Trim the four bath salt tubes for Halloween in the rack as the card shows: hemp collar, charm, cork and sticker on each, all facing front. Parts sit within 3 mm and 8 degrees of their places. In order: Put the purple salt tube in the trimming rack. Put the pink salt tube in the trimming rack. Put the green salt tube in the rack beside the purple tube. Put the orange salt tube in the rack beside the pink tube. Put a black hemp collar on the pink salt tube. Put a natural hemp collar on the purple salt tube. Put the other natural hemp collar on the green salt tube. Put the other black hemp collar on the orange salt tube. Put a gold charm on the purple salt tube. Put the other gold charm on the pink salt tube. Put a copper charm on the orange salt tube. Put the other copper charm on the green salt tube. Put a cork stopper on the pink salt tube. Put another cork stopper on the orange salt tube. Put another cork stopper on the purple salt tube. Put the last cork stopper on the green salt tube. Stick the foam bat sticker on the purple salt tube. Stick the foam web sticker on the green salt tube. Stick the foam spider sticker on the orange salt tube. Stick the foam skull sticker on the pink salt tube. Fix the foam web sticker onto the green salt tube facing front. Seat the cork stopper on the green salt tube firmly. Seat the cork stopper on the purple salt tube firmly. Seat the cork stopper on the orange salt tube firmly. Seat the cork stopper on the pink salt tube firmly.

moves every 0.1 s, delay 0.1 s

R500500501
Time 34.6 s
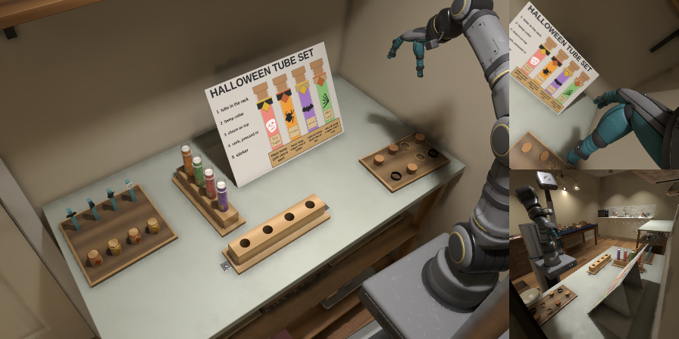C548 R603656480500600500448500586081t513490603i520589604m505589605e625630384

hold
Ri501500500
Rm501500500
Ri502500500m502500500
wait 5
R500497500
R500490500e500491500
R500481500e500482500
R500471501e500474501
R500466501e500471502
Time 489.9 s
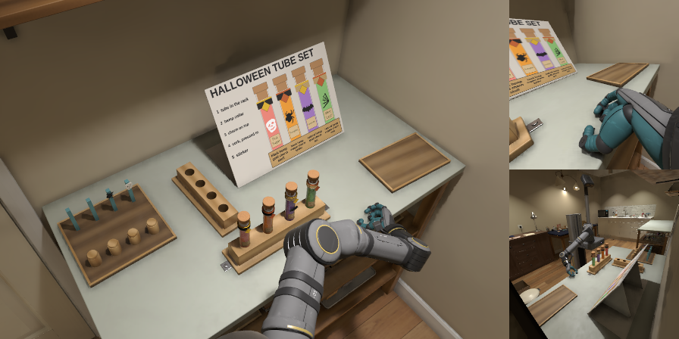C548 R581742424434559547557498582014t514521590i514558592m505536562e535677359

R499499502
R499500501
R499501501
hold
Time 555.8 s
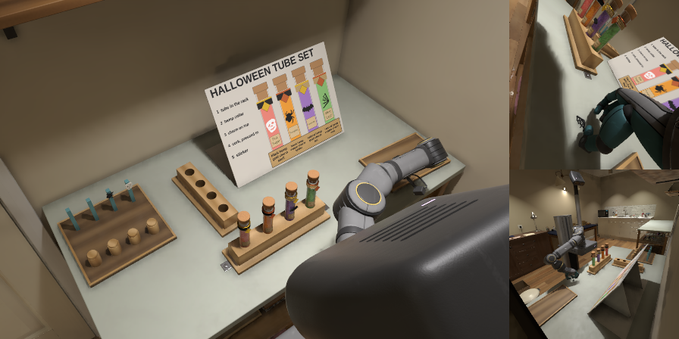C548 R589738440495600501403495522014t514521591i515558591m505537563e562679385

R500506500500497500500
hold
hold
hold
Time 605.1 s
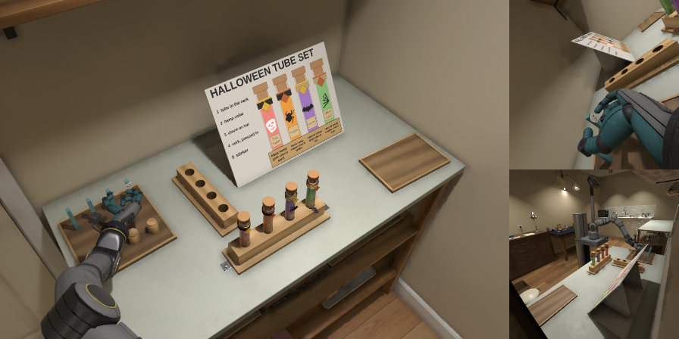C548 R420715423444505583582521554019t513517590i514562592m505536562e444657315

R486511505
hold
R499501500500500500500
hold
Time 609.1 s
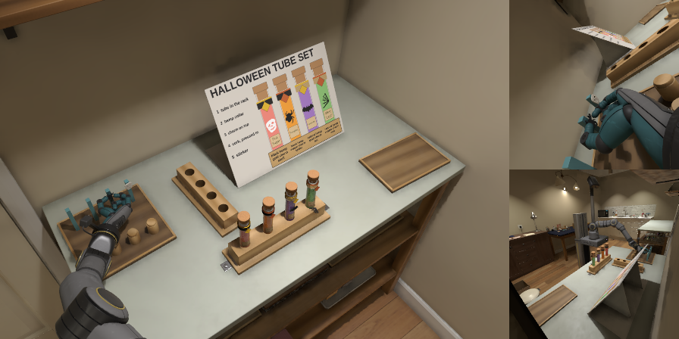C548 R412723426444504583582520554007t515524591i515551592m505536558e444669319

hold
hold
hold
hold
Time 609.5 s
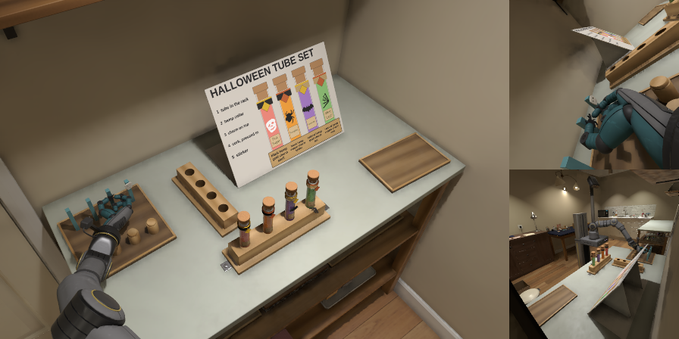C548 R413723425444504583582520554007t515524591i515551592m505536558e443668318

R503498498
R505497495
R507495491
R511494488
R516493484
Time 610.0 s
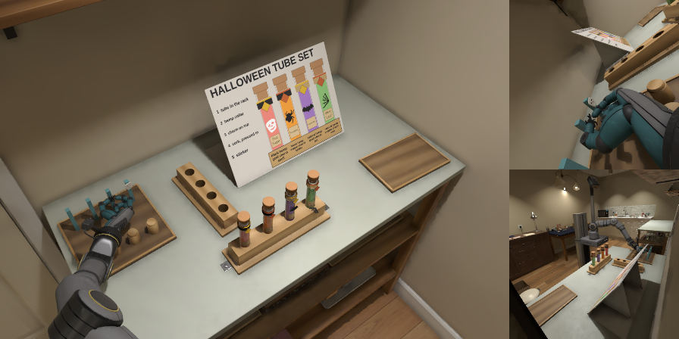C548 R414723424444505583582520554007t515524591i515551592m505536558e442667317

R522494481
R527495479
R530495478
R533495478
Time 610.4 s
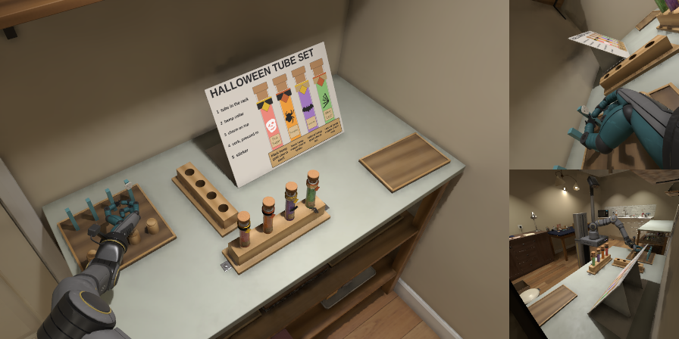C548 R420721418444505583582520554007t515524591i515551592m505536558e442661314

R534495478500500501500e500481488
R534496478
R534496478
R534496478501500500500
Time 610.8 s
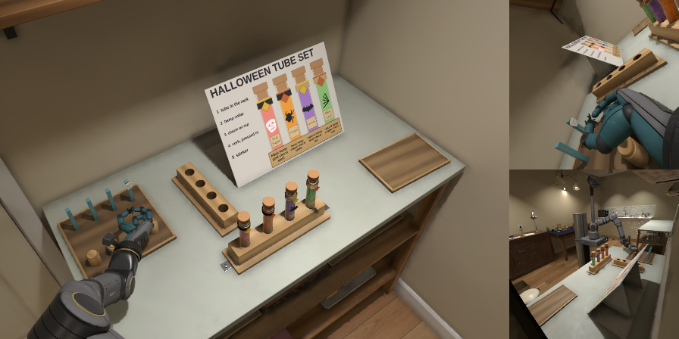C548 R430719411444504583582521554007t515524591i515551592m505536558e442654310

R534497478
R534498479
R534499480
R535499481
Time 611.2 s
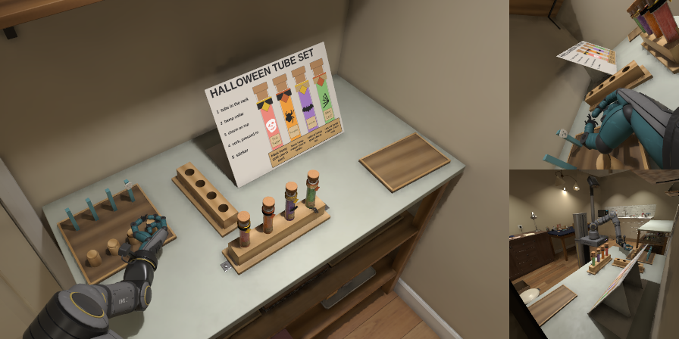C548 R440718405444504583581520554007t515524591i515551592m505536558e443650308

R536499481
R537499482500500501500
R538498482e504495500
R537497482
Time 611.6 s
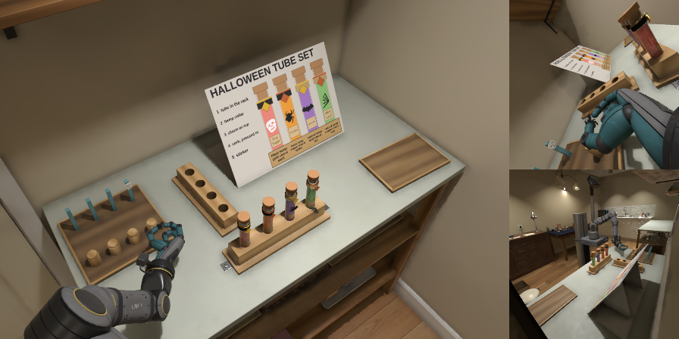C548 R451718399444503583581520554007t515524591i515551592m505536558e445647308

R536497482
R536497483501500500500
R537498484
R538499486
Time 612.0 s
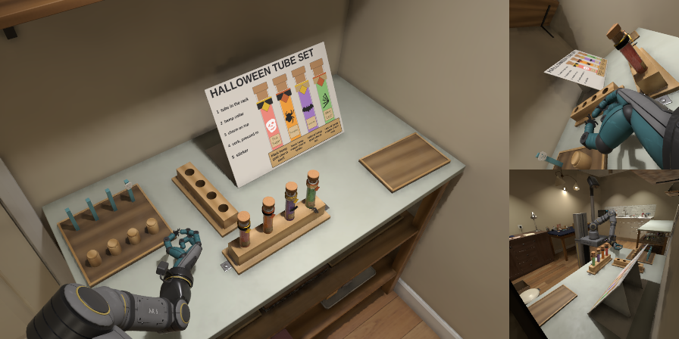C548 R461717394444503583581521555007t515524591i515551592m505536558e446645308

R539499487
R539498488
R539498488500501501500
R538498489e504507513
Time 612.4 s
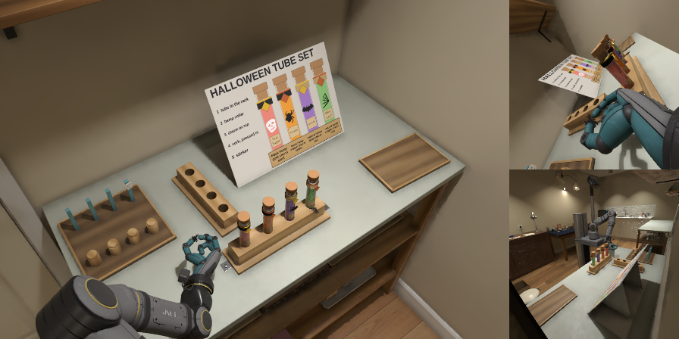C548 R474717389444503583581520555007t515524591i515551592m505536558e448645311

R538498489501500501500
R539498490
R540498491
R541498493
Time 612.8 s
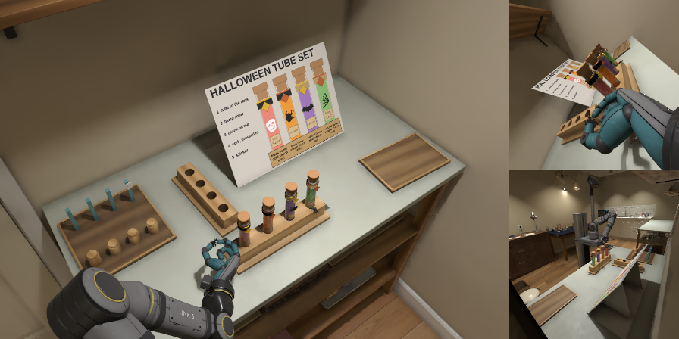C548 R485716386444502583581520555007t515524591i515551592m505536558e449647316

R541498493
R542498494
R542498495e514517523
R542498498e516519524
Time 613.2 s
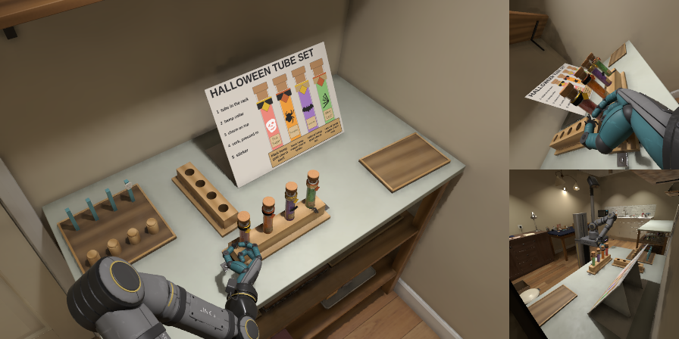C548 R498716384444501583581520555007t515524591i515551592m505536558e453651322

R541499501e517519523
R540499504e520518523
R539499508e522517522
R537500513e522516521
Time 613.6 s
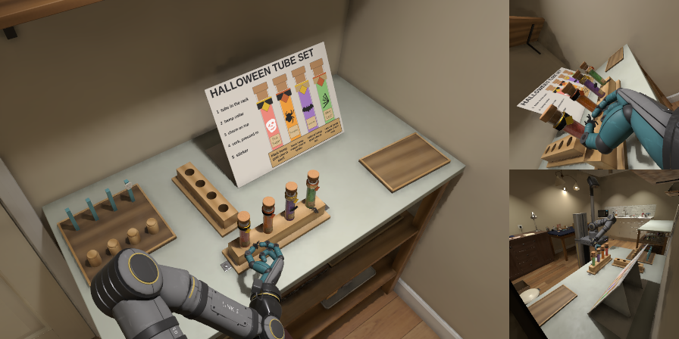C548 R510715384444501583581520555007t515524591i515551592m505536558e458657329

R534501518501500501500e522515519
R527502525e519512515
R520503529e515509511
R510503530e508505506
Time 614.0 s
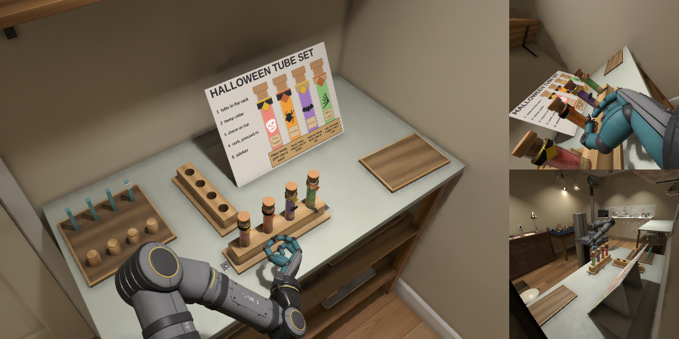C548 R520716390443500582581521555007t515524591i515551592m505536558e464662335

R503504527
R499503519
R498502511
hold
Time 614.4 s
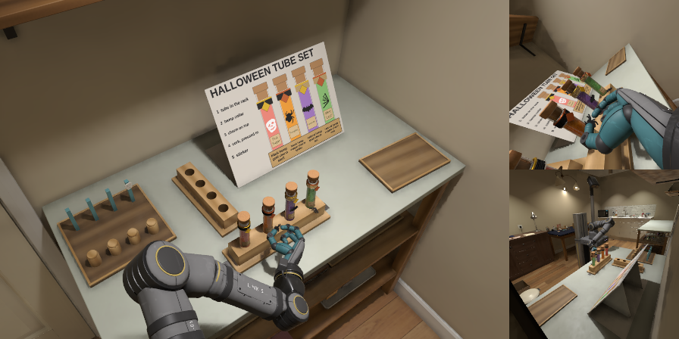C548 R521717397443500582581521555007t515524591i515551592m505536558e467663337

hold
hold
hold
R499500501498501501500
R497501502494502504500
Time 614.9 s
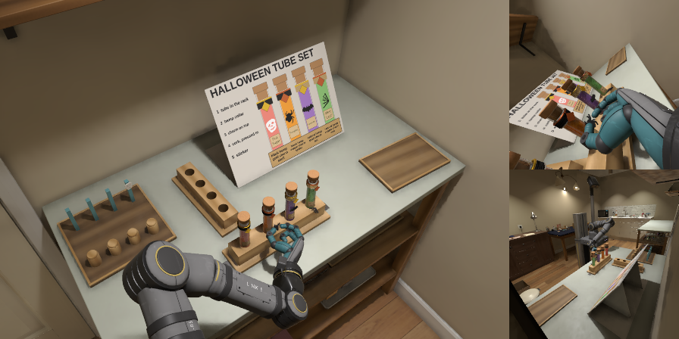C548 R521717398444500583581521555007t515524591i515551592m505536558e467663337

R495502503491503506500
R494502503490504507500e500476492
R495502504491503506500e504475493
R496502504e504479495
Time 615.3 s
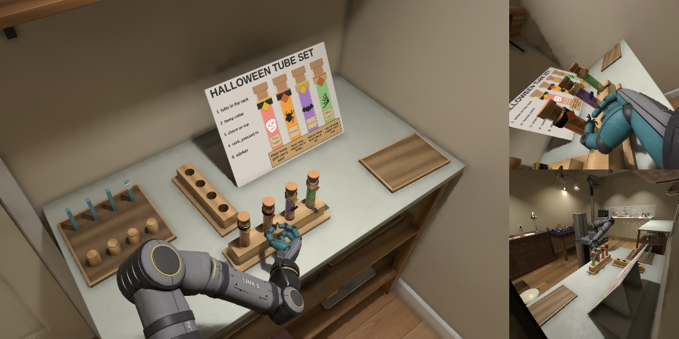C548 R520717399446503584581528552007t515524591i515551592m505536558e466659335

R497501505496501502500
R496500505
R496500505
R496500505
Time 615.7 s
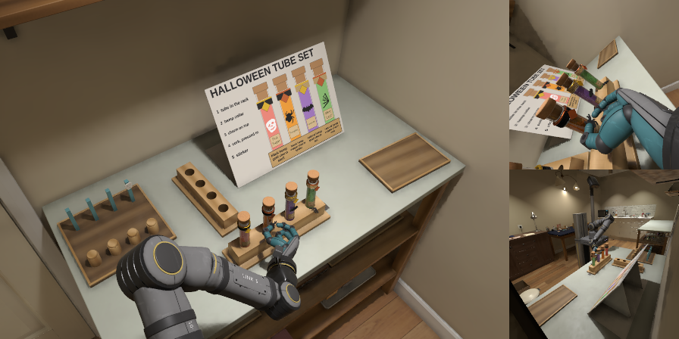C548 R519718400447506585581534548007t515524591i515551592m505536558e467654334

hold
R497500504
hold
R498500503
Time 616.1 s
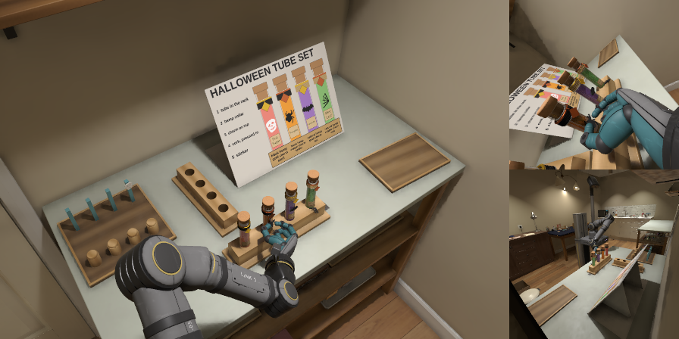C548 R518718401447506585581534548007t515524591i515551592m505536558e467654334

R498499502
R498499502
R499499502
R499500502
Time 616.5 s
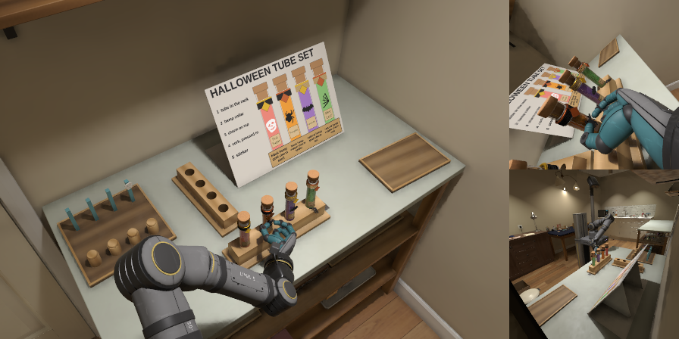C548 R517718402447506585581534548007t515524591i515551592m505536558e467654334

R499500503
hold
R498501503
R500500500
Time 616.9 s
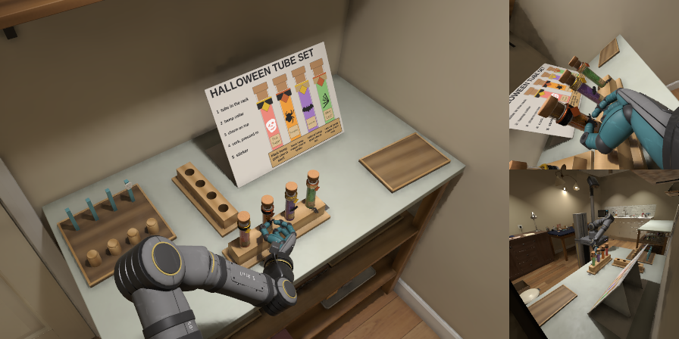C548 R517718402447506585581534548007t515524591i515551592m505536558e467654334

Rt500502498i501498499
hold
hold
hold
hold
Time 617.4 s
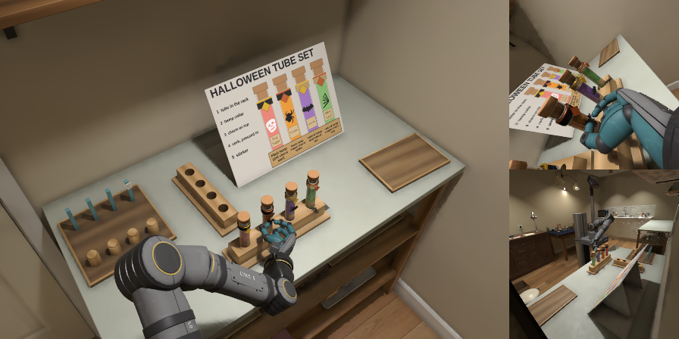C548 R517718402447506585581534548007t515525590i516551592m505536558e467654334

hold
R500500501502500497500
R499500501504500495500
hold
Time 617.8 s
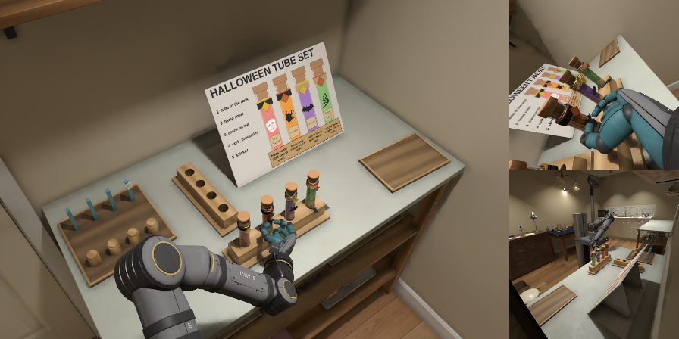C548 R517718402447506585581533548006t515525590i516551592m505536558e467654334

R499500501
R499500502
hold
hold
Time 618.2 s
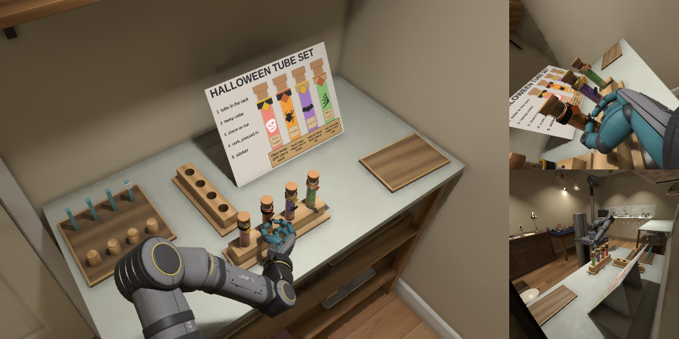C548 R517718402447505585582529549006t515525590i516552592m505536558e466655334

hold
R499500502
R498500503
hold
R498500504
hold
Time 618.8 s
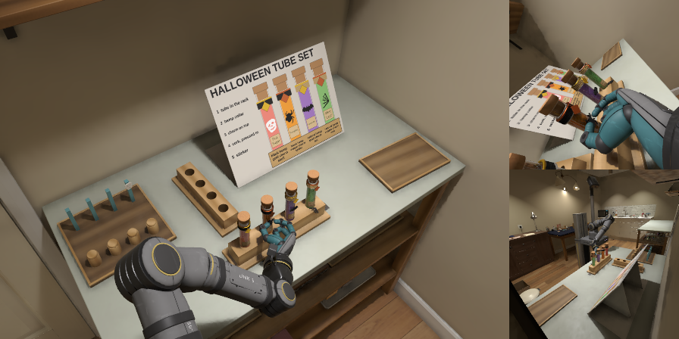C548 R517718402447505585582528549006t515525590i516552592m505536558e466655334

R497500504
hold
R497500504
hold
hold
R497500505
hold
hold
R497500504
hold
hold
R497500505
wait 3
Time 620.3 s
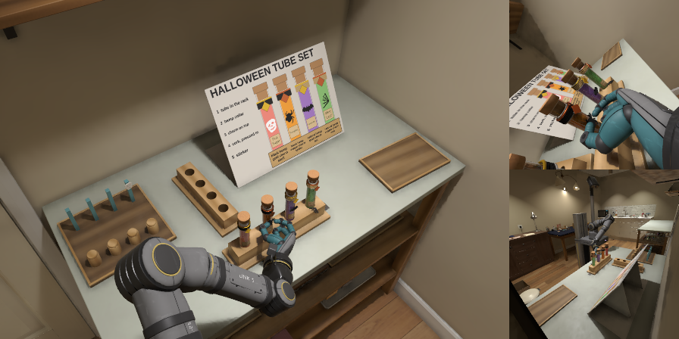C548 R517718403448505585582529549007t515525589i516552591m505536558e466655334

R497500504
hold
hold
R497500505
hold
hold
hold
R497500504
hold
R498500503
hold
R498500502
hold
hold
hold
hold
hold
R500500501
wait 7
Rt500501500i500497500
Ri500499500
Rt500499500i500501500
hold
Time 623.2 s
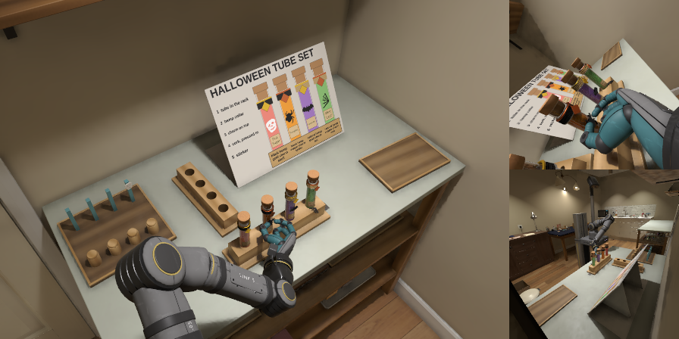C548 R517718402447505585582529549006t515525590i515552592m505536558e466655334

Rt500498500i500502500
R500500500
hold
Rt500501500i500502500m500500501
Rm500500503
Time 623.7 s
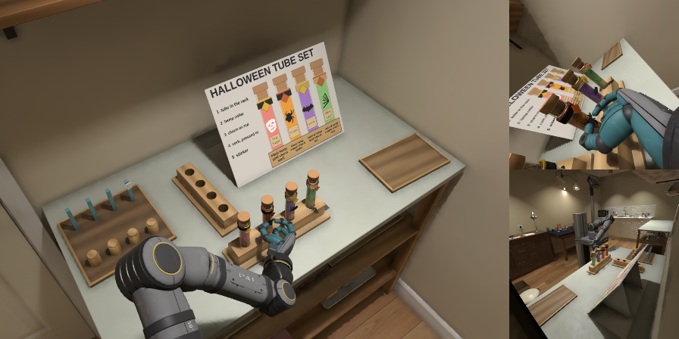C548 R517718402447505585582529549009t515523590i516554592m505536558e466655334

Ri499501500m500500504
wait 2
Rt500500501
Rm500500501
R500497501
R500496501
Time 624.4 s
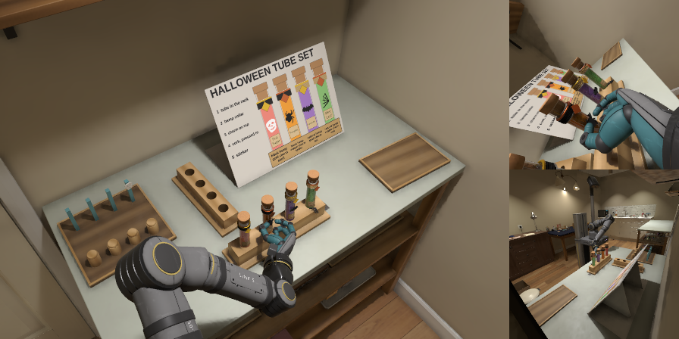C548 R517718402447505585582529549009t515524591i515555592m505536562e466655334

hold
hold
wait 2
Rt499496500i499504500
Rt499494500i499505500
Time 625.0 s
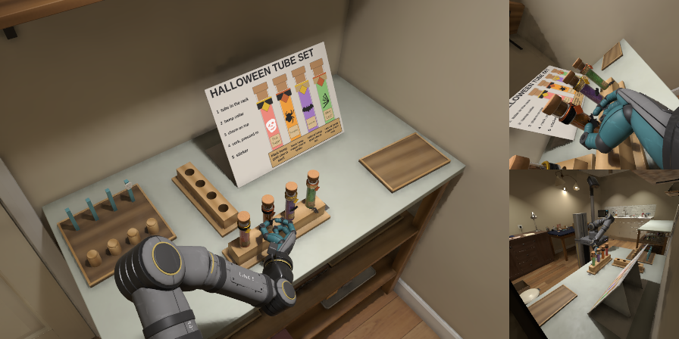C548 R517717403447505585582529549009t515524591i515555592m505536562e466654334

hold
hold
hold
hold
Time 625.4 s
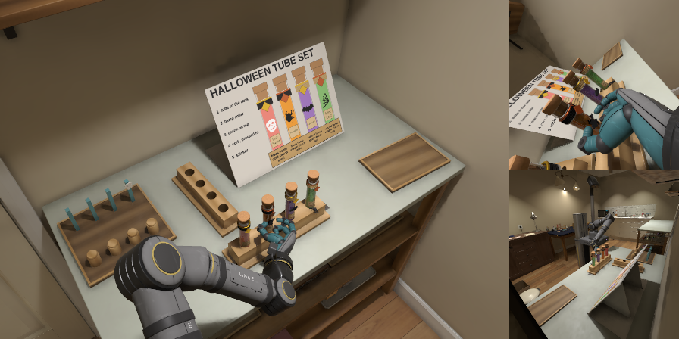C548 R517717403447505585582529549016t514519591i514560592m505536562e466654334

hold
R499501501
R499501500
R500501499
R502499496
R504497493
R505496492
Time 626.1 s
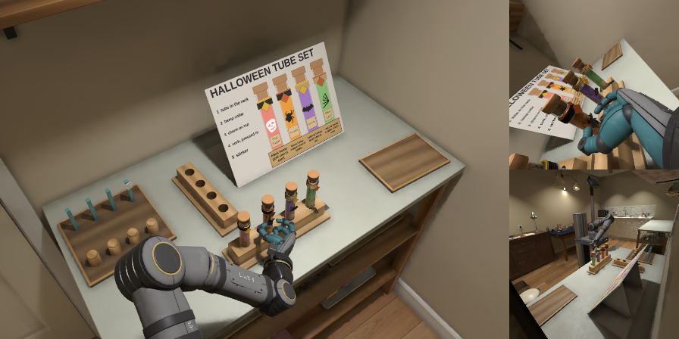C548 R517717402447505585582529549017t514518591i514560592m505536562e466654334

R505496492
R504497494
hold
hold
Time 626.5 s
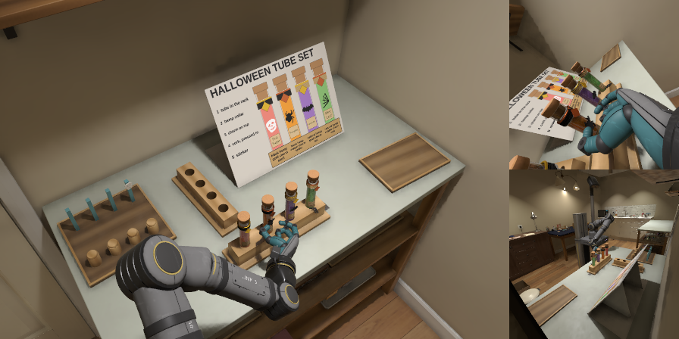C548 R519716400447505585582528549017t514518591i514560592m505536562e467654334

hold
R500500500
hold
R500501500
R500502500
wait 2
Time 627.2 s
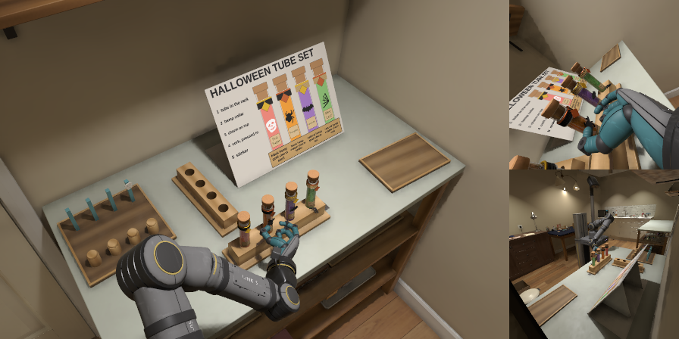C548 R519716399447505585582529549017t514518591i514560592m505536562e467654334

hold
R501499500
R502490497
R504478495e498485492
R505460495e496472483
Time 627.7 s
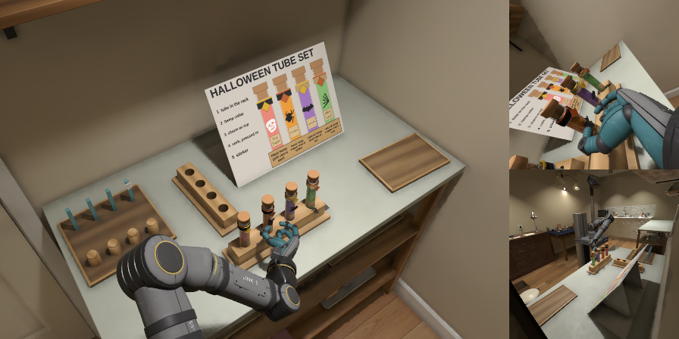C548 R519716399447505585582528549017t514518591i514560592m505536562e467653334

R504447498e496463475
R502438501e496456468
R500438503e502451462
R499445503e509452462
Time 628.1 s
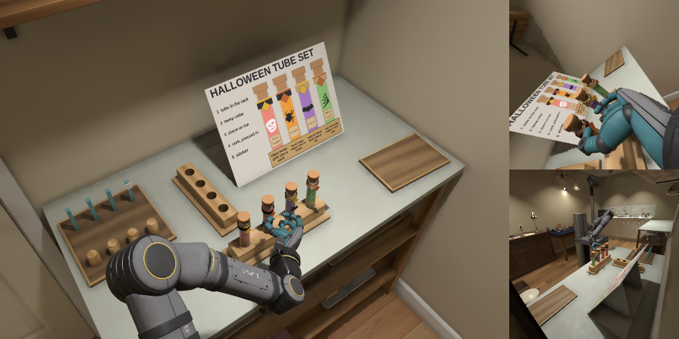C548 R520703398447506585582528549017t514518591i514560592m505536562e466644328

R499457502e512460466
R499472500
hold
R500494500
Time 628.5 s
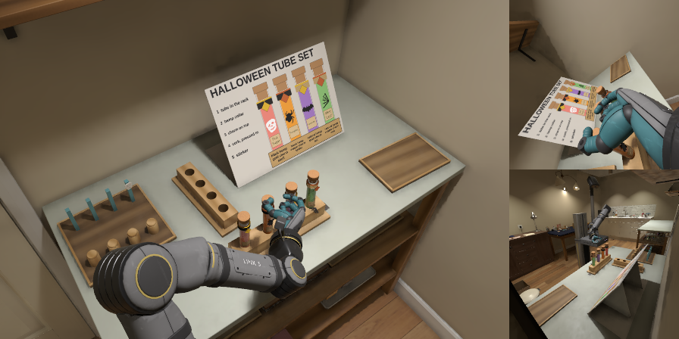C548 R520689399447506585582529549017t514518591i514560592m505536562e469631317

hold
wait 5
R499500501
hold
hold
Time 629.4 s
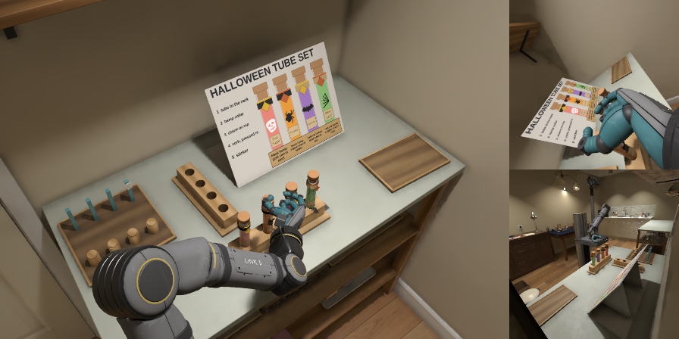C548 R520687399447505585582529549017t514518591i514560592m505536562e469630316

R500499501
hold
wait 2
B500504500
B501517500
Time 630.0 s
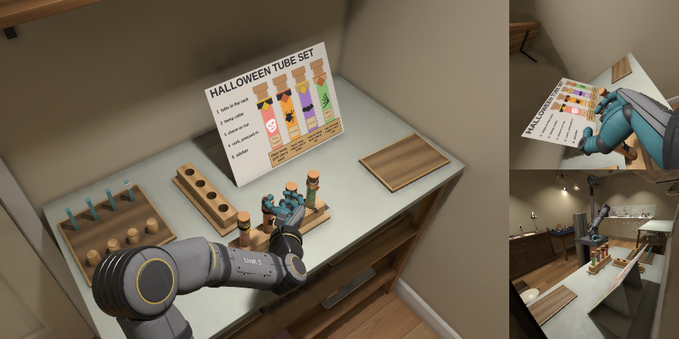C548 R520686399447505585582528549017t514518591i514560592m505536562e469630316

B502534500
B503546499
B503549499
B502542499
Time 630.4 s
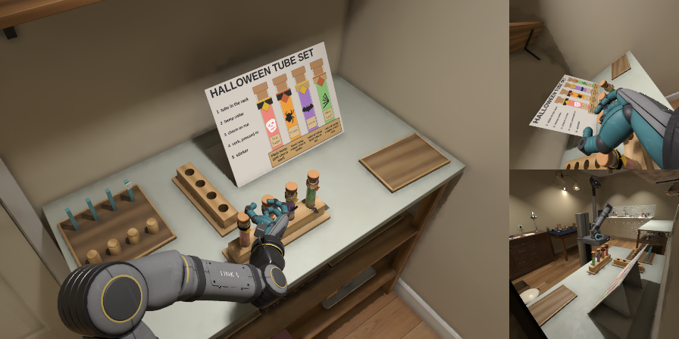C548 R510686393447505585582529549017t514518591i514560592m505536562e460630310

B501527500
hold
R504502503500500500500
R502501502
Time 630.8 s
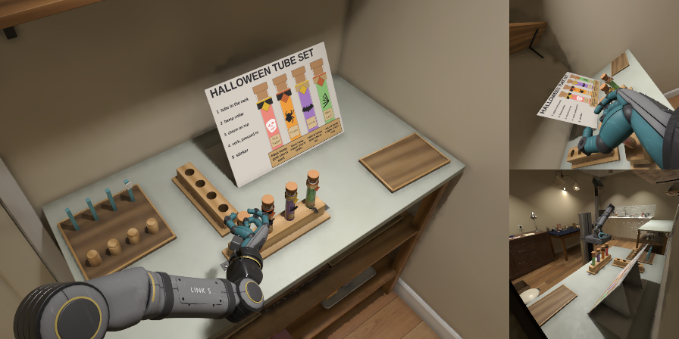C548 R500686386447505585582528549017t514518591i514560592m505536562e450630304

R499500500
hold
hold
hold
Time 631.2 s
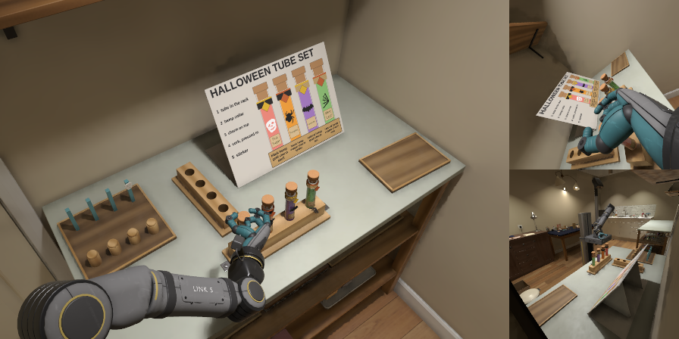C548 R501687387447505585582528549017t514518591i514560592m505536562e450630304

R499500502
R495499508501499497500e500501501
R487498520503498493500e500503504
R475498536506496487500e500506507
R460498551509495483500e500508510
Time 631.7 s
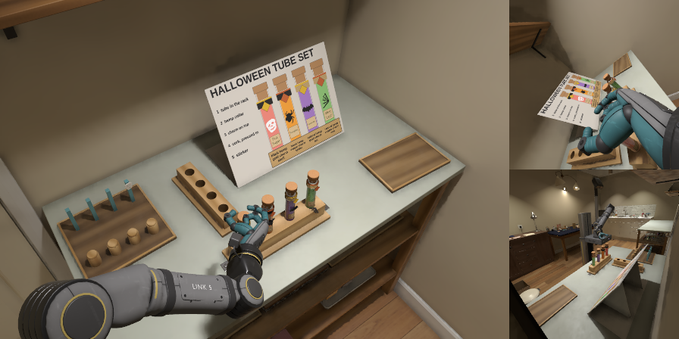C548 R500686388447506585583526550017t514518591i514560592m505536562e450630304

R444500563511495480500e500511513
R429501569511497481500e500513515
R415503570510499483500e500514516
R404505566508501488500e500515516
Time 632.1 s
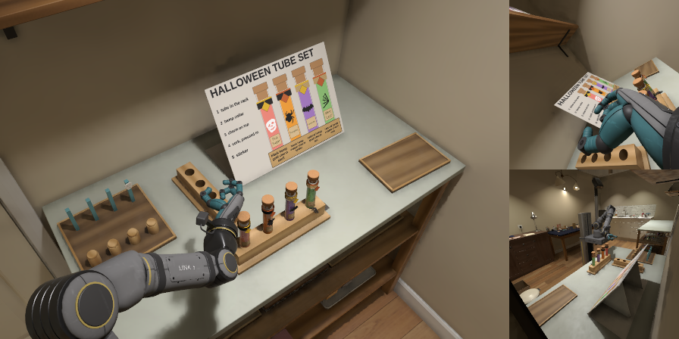C548 R483686408444508582583502556017t514518591i514560592m505536562e450633308

R397506558e501515515
R396505548500503499500e502515515
R400503538496502503500e503513513
R409499528493501506500e503511511
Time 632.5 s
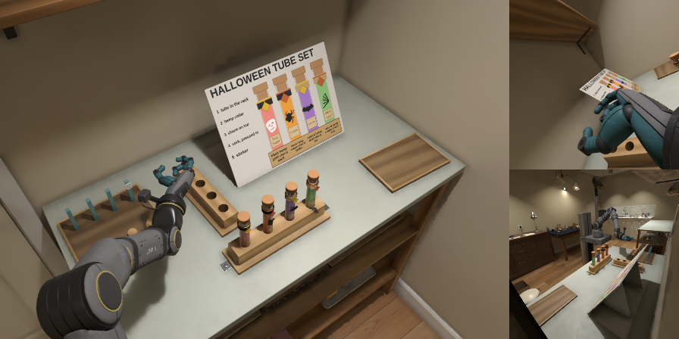C548 R457688424446507584583492555017t514518591i514560592m505536562e450638313

R422496519492499507500e503509509
R438494512493499507500e503507507
R457494506494498506500e503504505
R475496503
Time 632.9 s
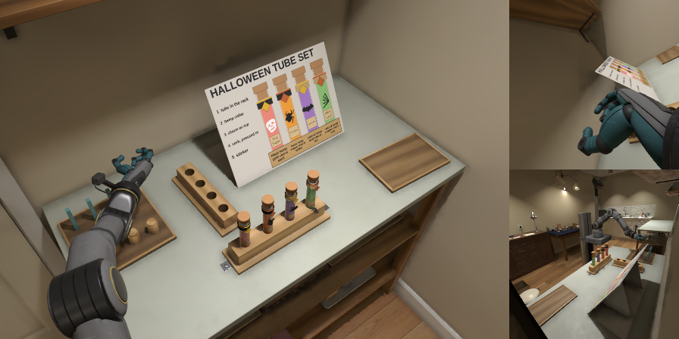C548 R431687431446510584584501554017t514518591i514560592m505536562e451641316

hold
hold
hold
hold
hold
